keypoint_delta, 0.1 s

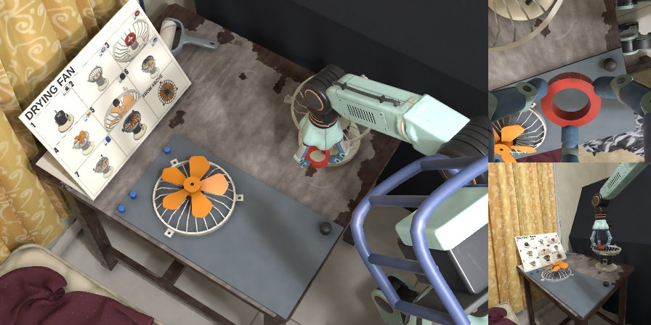R 140 1449 809, 0 100 -1, 13 -1 -99, 49, tips 0 -31 146, 29 16 146, -28 17 146. Base. Camera 1664, -2 88 48, 100 2 0

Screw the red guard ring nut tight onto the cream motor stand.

R516493552499500486501501517t500513496i484491494m516490494 B500500500
